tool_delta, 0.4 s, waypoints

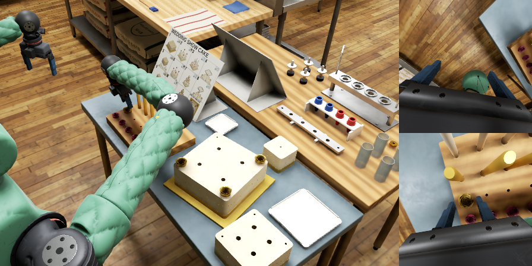R -311 1054 1397, 17 98 12, 58 0 -81, 49. L -643 881 1388, 0 100 0, 95 0 -32, 110. Base. Camera 1151, 1 66 75, 100 -1 0

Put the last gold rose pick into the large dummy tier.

R492499540500500500500 L500499501500500500500
